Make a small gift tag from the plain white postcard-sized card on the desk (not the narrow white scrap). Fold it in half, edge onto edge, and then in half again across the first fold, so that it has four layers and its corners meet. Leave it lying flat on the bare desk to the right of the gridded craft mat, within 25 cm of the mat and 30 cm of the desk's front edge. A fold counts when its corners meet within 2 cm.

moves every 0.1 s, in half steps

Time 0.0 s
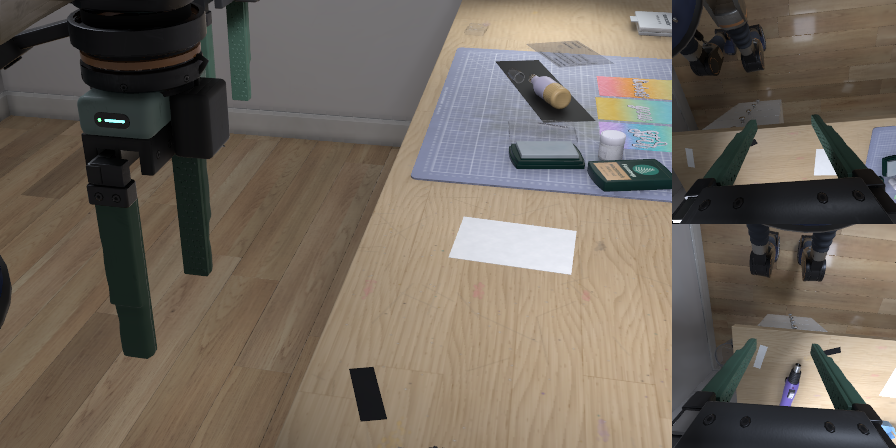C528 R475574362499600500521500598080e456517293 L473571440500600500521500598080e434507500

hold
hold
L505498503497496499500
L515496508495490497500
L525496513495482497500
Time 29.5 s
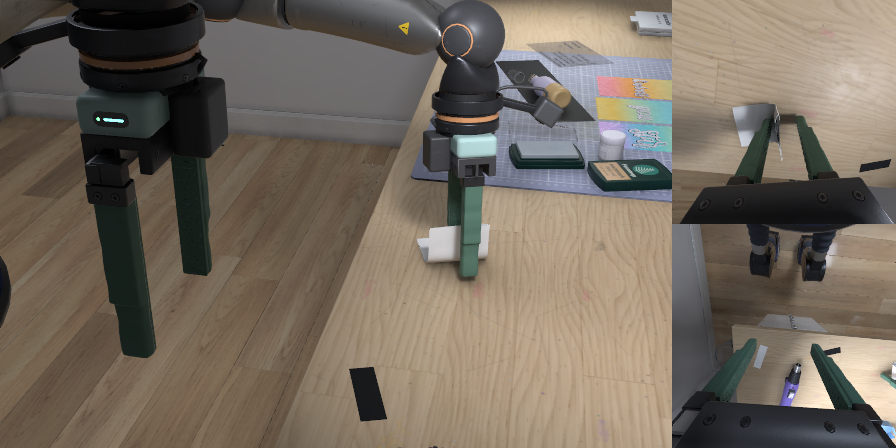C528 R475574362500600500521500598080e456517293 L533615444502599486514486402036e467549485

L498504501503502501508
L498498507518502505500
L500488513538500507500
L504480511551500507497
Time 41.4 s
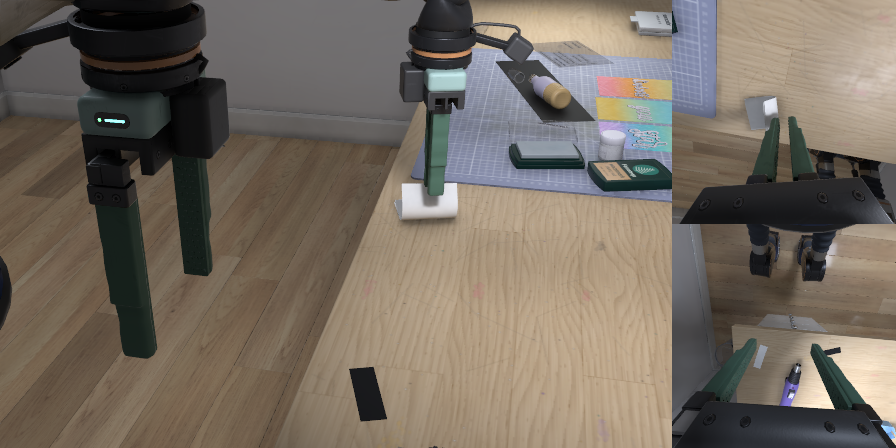C528 R475574362500600500521500598080e456517293 L527604469500600500509500400012e459545493

L504510499500496500500
L506520500500494500500
L504524501500494500500
L501520504
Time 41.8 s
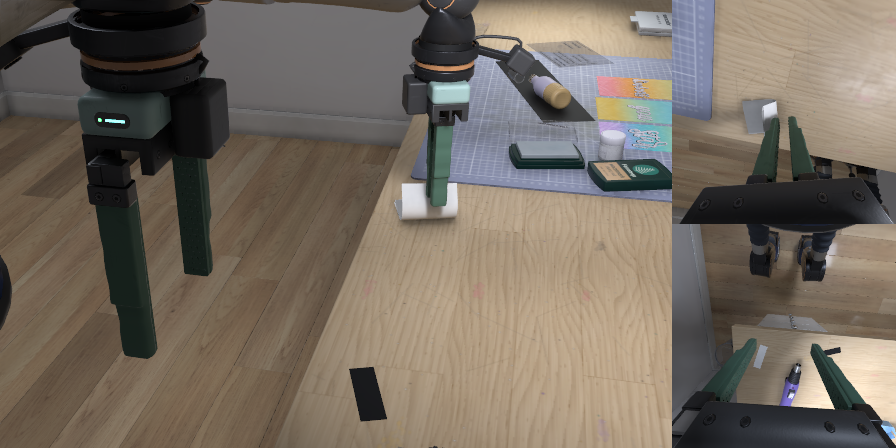C528 R475574362500600500521500598080e456517293 L528608469500600500512500401012e460546492

L499516511500500500500
L499514517
L499514521
L496514520
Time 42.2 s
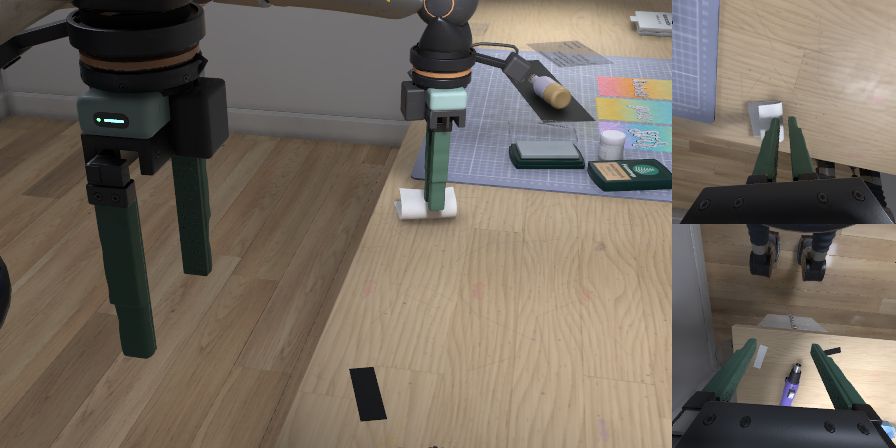C528 R475574362500600500521500598080e456517293 L528611472500600500512500401012e459547493

L496514520
L496514520
L496516520
L497516518
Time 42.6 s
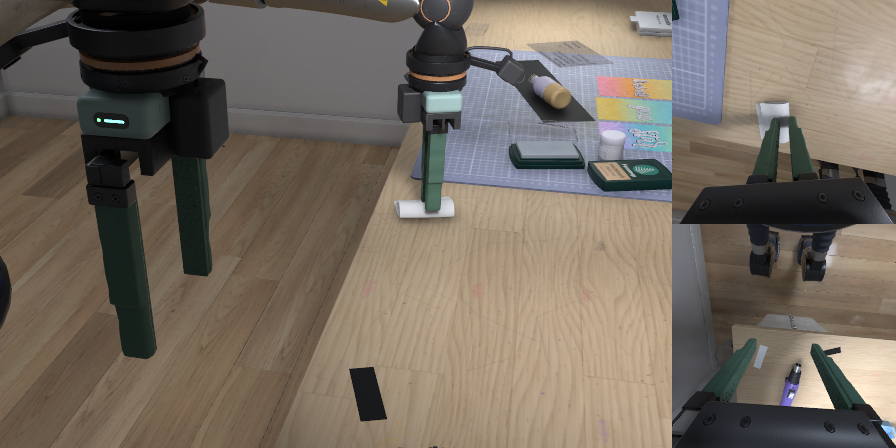C528 R475574362500600500521500598080e456517293 L527613476500600500512500401012e458547494

L497510511
hold
hold
hold
L497512505503500501500
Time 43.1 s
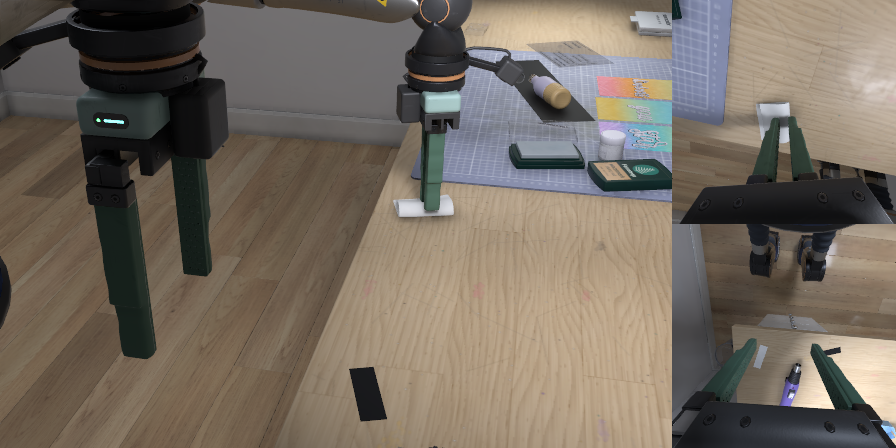C528 R475574362500600500521500598080e456517293 L527613477500600500512500401012e457547494

L498518507504500501500
L497524509505500503500
L497526509505500503500
L496530508507500502500
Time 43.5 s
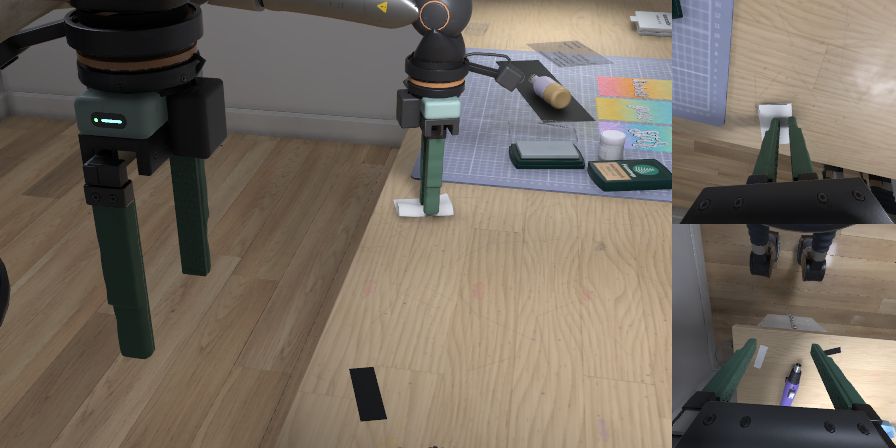C528 R475574361500600500521500598080e456517293 L527615478500600503512503401012e458548494

L496536508507500502500
L496542508508500504500
L497546505
L497544505
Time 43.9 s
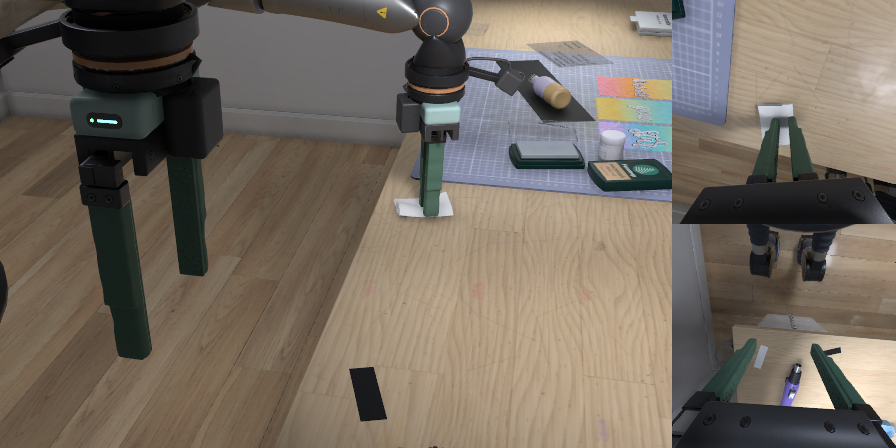C528 R475574361500600501521499598080e456517293 L527616478500600506513506401012e458548493

hold
hold
L497530505
L497518503499502503500
L499514503496500501500e499494503
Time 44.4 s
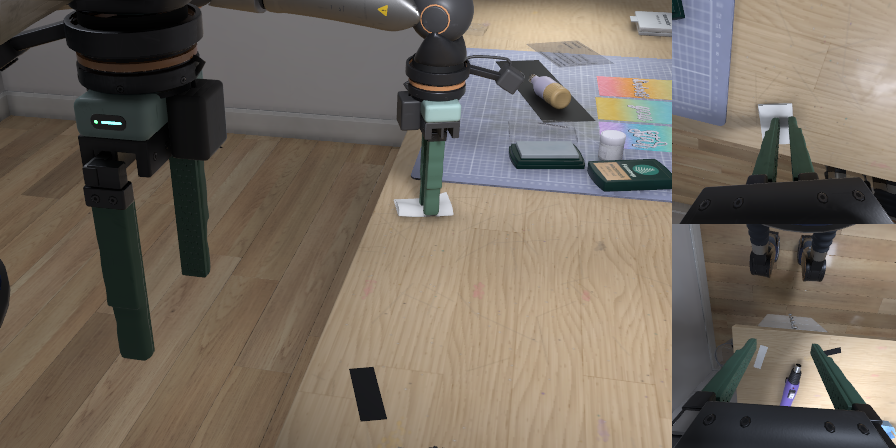C528 R475574361500600500521500598080e456517293 L527615478500600504512504401012e458548493

L500510500496500501500
L507510489
L516510478
L522510465500500500497
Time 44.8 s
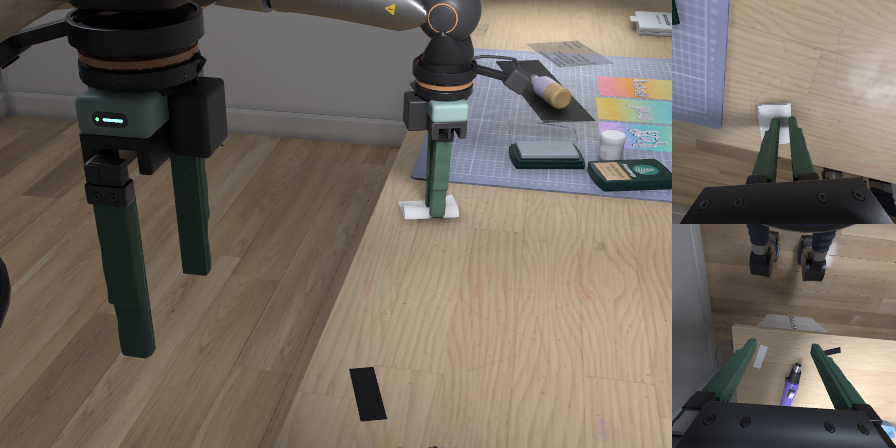C528 R475574362500600500521500598080e456517293 L529615475499600504512504401012e460547492

L523510461
L520510464
L516512472
L510512480
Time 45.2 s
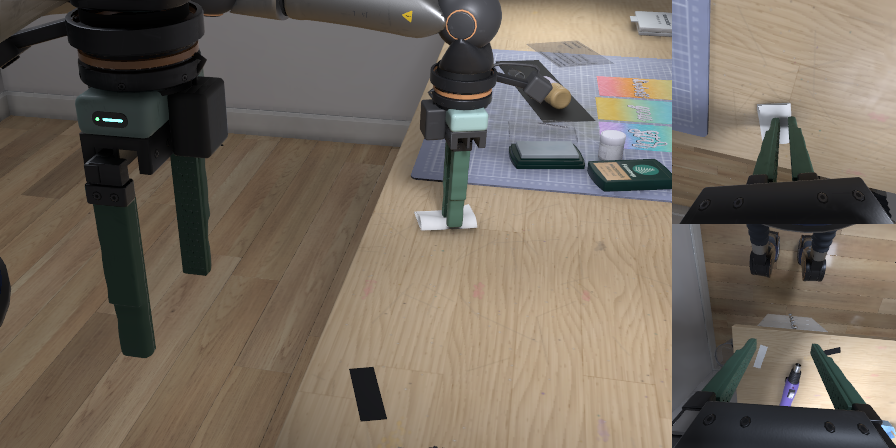C528 R475574362500600500521500598080e456517293 L533615469500600504512504401011e465549488

hold
hold
hold
L501506496496502501500
L501502496494502500500
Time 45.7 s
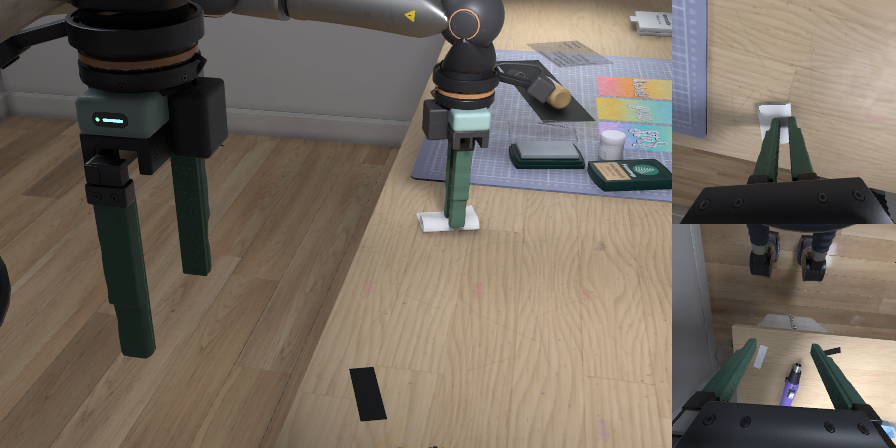C528 R475574362500600500521500598080e456517293 L534614469500600503512503401011e465549487

L501498496494500500500
L501492496494500500500
L500488494496500501503
L501486496
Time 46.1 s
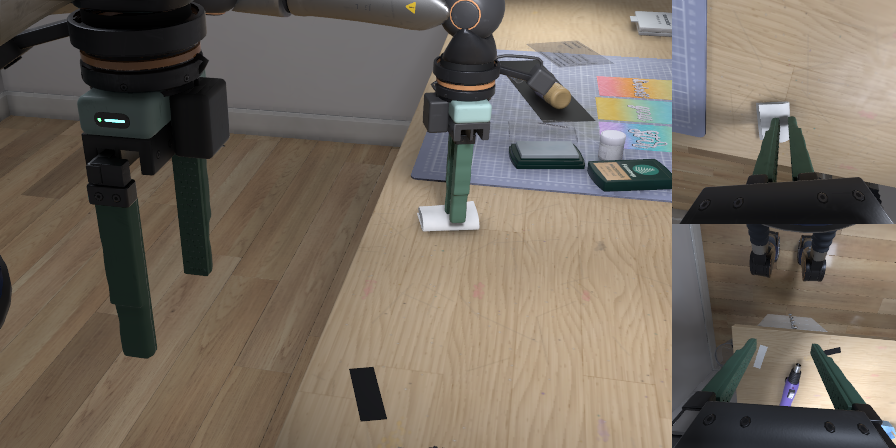C528 R475574362499600500521500598080e456517293 L533612468499600500512500401013e465548488

L501482496
L501476496499500498516
L501466497
L505458503500500500531
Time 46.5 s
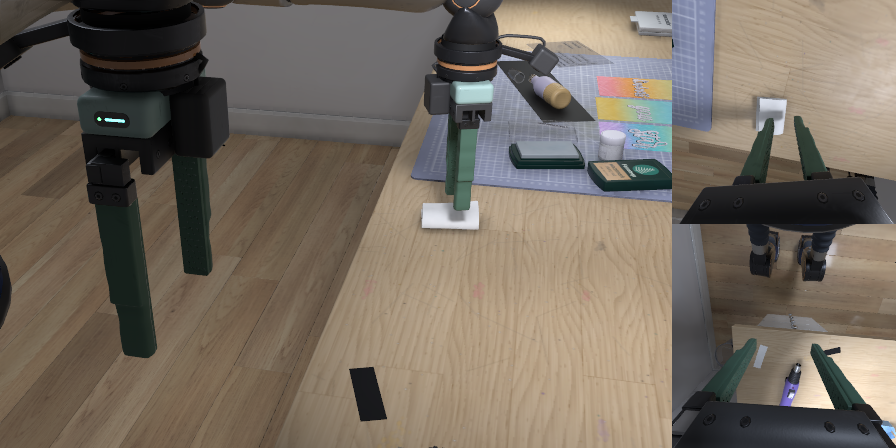C528 R475574362500600500521500598080e456517293 L534606467500600500512500401033e465546488

L510448505
L517444507500500500532
L521450508
L521464508
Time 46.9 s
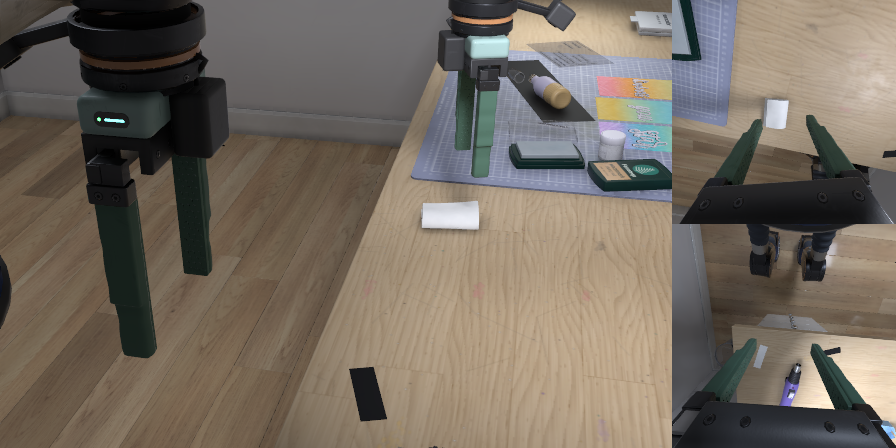C528 R475574362500600500521500598080e456517293 L537596469500600500512500401064e467543486

L515480506
L508492504
hold
hold
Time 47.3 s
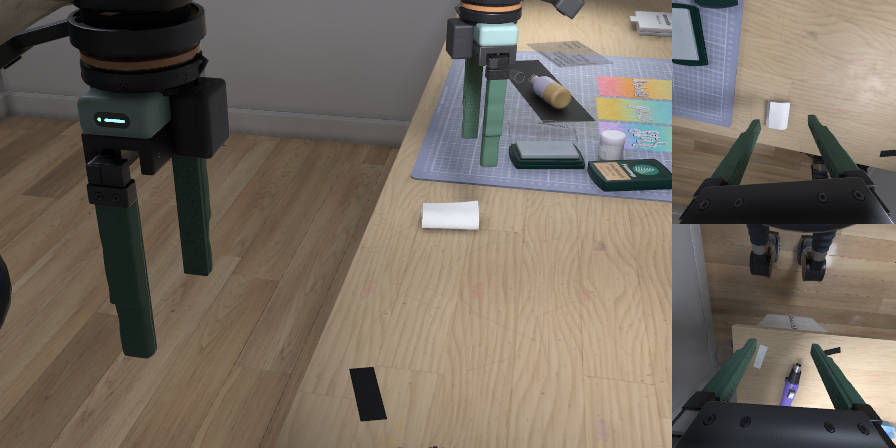C528 R475574362500600500521500598080e456517293 L539593470500600500512500401069e469542484

hold
hold
L500500500
hold
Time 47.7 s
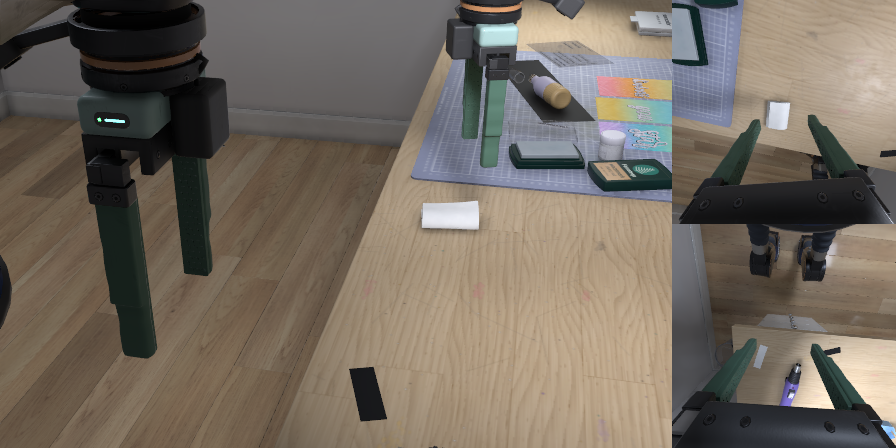C528 R475574362500600500521500598080e456517293 L539593470500600500512500401069e469542484

hold
hold
hold
hold
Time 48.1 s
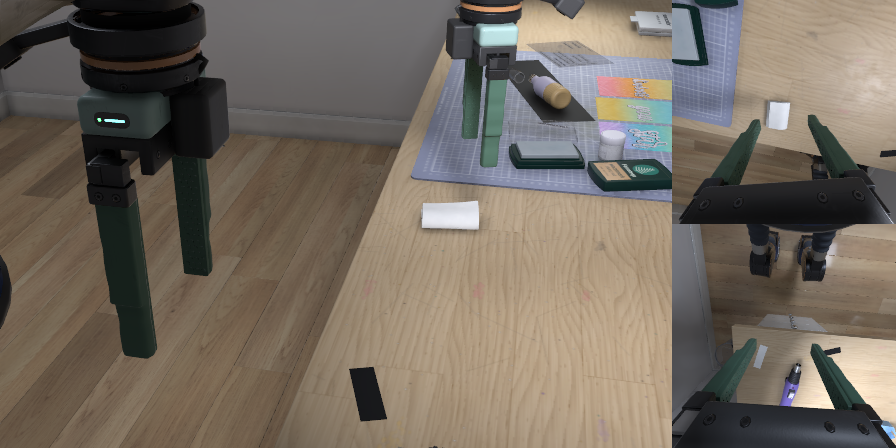C528 R475574362500600500521500598080e456517293 L539593470500600500512500401069e469542484

done
